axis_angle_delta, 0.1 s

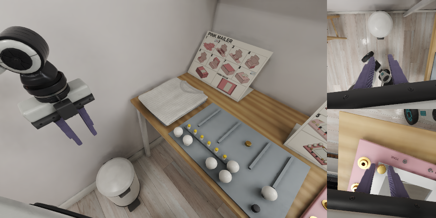R 125 -603 44, 0 0 -100, 57 82 0, 34. L 319 303 224, 0 0 -100, 86 -51 0, 36. Base. Camera 148 19 585, 67 16 -73, 23 -97 0

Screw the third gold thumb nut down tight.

right position: 0.0 0.0 0.0; rotation: 0.03 -0.01 -1.00 0.1; gripper: 0.0
base: 0.0 0.0 0.0
